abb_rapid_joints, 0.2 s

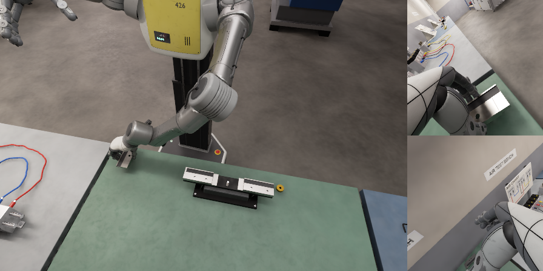R joints 104 69 -53 121 -109 92 -31, 561 -104 1511, 58 62 -53, 65 -74 -17, 104, tips 9 -10 133, 25 112 135, 7 113 135, -11 113 131. L joints 82 19 -123 94 10 -9 75, 478 -125 901, 0 0 -100, -7 100 0, 44, tips 13 -19 134, 25 -79 136, 7 -80 135, -11 -80 131. Torso joints 890. Camera 911 333 1727, -60 -16 -79, -27 96 2
T_ROB_R: MoveAbsJ [103.6,68.6,-52.8,120.8,-108.9,91.6,-30.9], vmax, fine, tool0;
T_ROB_R: g_MoveTo 103.7;
T_ROB_R: Set_thumb [8.8,-9.9,133.1];
T_ROB_R: Set_index [24.9,112.2,134.9];
T_ROB_R: Set_middle [6.5,112.7,135.3];
T_ROB_R: Set_ring [-11.4,113.1,131.4];
T_ROB_L: MoveAbsJ [82.0,19.5,-123.4,94.1,10.4,-9.4,74.7], vmax, fine, tool0;
T_ROB_L: g_MoveTo 44.0;
T_ROB_L: Set_thumb [13.4,-19.3,134.1];
T_ROB_L: Set_index [24.9,-79.3,135.5];
T_ROB_L: Set_middle [6.6,-79.7,135.4];
T_ROB_L: Set_ring [-11.5,-79.8,131.4];
Set_torso [890.4];

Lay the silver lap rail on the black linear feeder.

T_ROB_R: MoveAbsJ [103.7,68.4,-52.8,120.8,-108.9,91.7,-30.8], vmax, fine, tool0;
T_ROB_L: MoveAbsJ [81.4,22.4,-121.6,97.3,7.5,-11.3,73.6], vmax, fine, tool0;
T_ROB_L: g_MoveTo 28.9;
T_ROB_L: Set_thumb [16.5,-51.9,125.2];
T_ROB_L: Set_index [23.4,-60.8,130.5];
T_ROB_L: Set_middle [6.3,-69.1,132.3];
T_ROB_L: Set_ring [-11.5,-75.2,130.4];
